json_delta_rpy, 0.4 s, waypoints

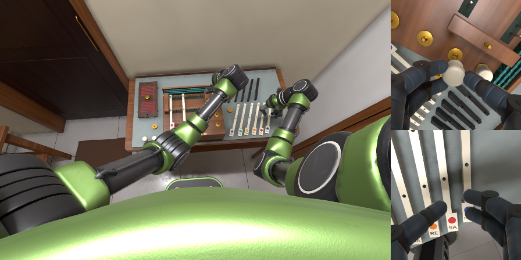R 466 -422 103, -3 -9 -100, -32 -94 9, 19, tips 0 -19 146, 12 17 146, -12 17 146. L 542 -149 183, 0 0 -100, 90 43 0, 15, tips 0 16 144, 12 -17 146, -12 -15 146. Base. Camera 90 -7 918, 36 -3 -93, -8 -100 0

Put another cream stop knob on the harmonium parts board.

{"right": {"position": {"x": -0.1, "y": -0.1, "z": 0.1}, "thumb": {"thumb_x": 0.0, "thumb_y": 0.5, "thumb_z": -0.6}, "index": {"index_x": 0.0, "index_y": -0.3, "index_z": -0.1}, "middle": {"middle_x": 0.0, "middle_y": -0.4, "middle_z": -0.1}}, "left": {"position": {"x": -0.6, "y": -0.1, "z": 8.6}, "rotation": {"roll": -0.1, "pitch": 0.1, "yaw": 0.0}, "grip": 0.00, "thumb": {"thumb_x": 0.0, "thumb_y": -12.1, "thumb_z": -5.0}, "index": {"index_x": 0.0, "index_y": 10.4, "index_z": -4.0}, "middle": {"middle_x": 0.0, "middle_y": 9.4, "middle_z": -3.7}}, "base": {"forward": 0.2, "left": -0.2, "turn_left": 0.0}}
